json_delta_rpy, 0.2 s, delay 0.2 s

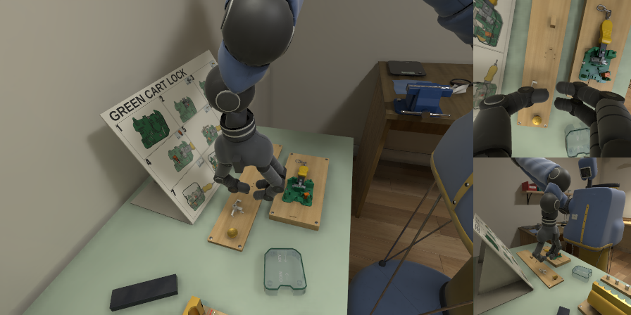R 604 158 61, -6 -15 -99, -100 -6 6, 9, tips 0 -17 159, 15 16 160, -15 15 160. Camera 487 543 475, 28 -74 -62, -95 -30 -8

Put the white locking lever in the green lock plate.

{"arm": {"position": {"x": 11.3, "y": 3.8, "z": -4.7}}}
